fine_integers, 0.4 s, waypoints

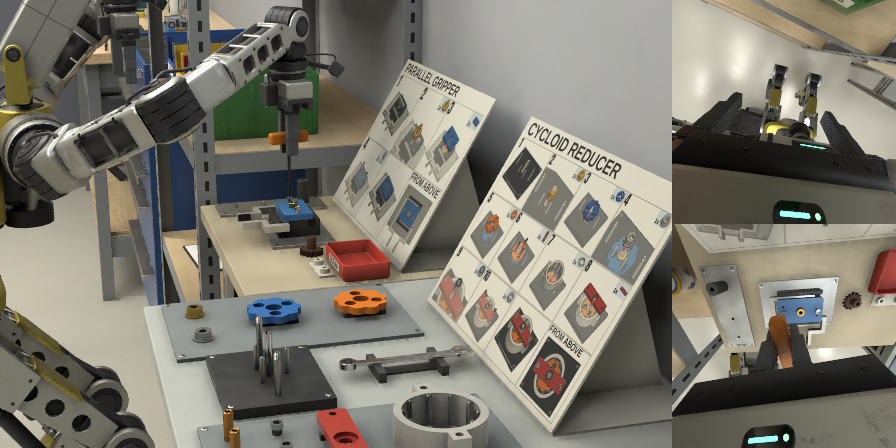R 445 -309 145, 0 0 -100, 2 -100 0, 17. L 255 114 224, 0 0 -100, 0 -100 0, 110. Base. Camera -194 -2085 584, 36 89 -29, 92 -38 -1
44515,-30913,14479,-31405,-384,9,1730,25498,11365,22365,-31416,-6,3,11000,0,0,0

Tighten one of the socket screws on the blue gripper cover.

44530,-31036,14348,-31407,-371,3,39,25492,11371,22367,-31417,-6,2,11000,-18,5,-1
